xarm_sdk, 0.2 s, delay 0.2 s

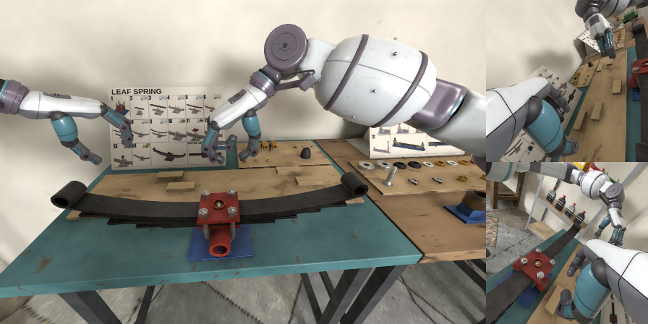R 662 -6 158, -1 3 -100, -19 98 4, 17, tips 24 32 136, 25 85 140, 8 54 96. L 718 298 169, 17 -20 -97, -63 73 -26, 57, tips 21 -19 153, 30 -97 155, 6 -96 155. Base. Head -4 31. Camera 272 -6 386, 85 -6 -52, -7 -100 0
right.set_servo_cartesian([661.9, -6.2, 158.4, 178.0, 0.0, -169.3])
right.set_gripper_position(121)
right.move_thumb(24.2, 32.4, 135.8)
right.move_index(25.4, 85.3, 139.6)
right.move_middle(8.3, 54.2, 96.1)
left.set_servo_cartesian([718.5, 298.0, 169.5, -164.8, 0.0, -139.3])
left.set_gripper_position(407)
left.move_thumb(21.3, -19.0, 152.9)
left.move_index(29.9, -96.7, 154.8)
left.move_middle(5.8, -96.1, 154.7)
base.move(0.0, 0.0, 0.0)
head.move(-4.0, 31.0)

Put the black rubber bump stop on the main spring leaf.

right.set_servo_cartesian([661.6, -6.3, 158.5, 178.0, 0.0, -169.3])
right.set_gripper_position(850)
right.move_thumb(22.9, -13.3, 152.6)
right.move_index(32.8, 128.5, 154.4)
right.move_middle(8.6, 129.2, 154.7)
left.set_gripper_position(405)
left.move_thumb(21.3, -19.3, 152.8)
left.move_index(29.8, -96.6, 154.8)
left.move_middle(5.8, -96.0, 154.7)
base.move(0.0, 0.1, 0.0)
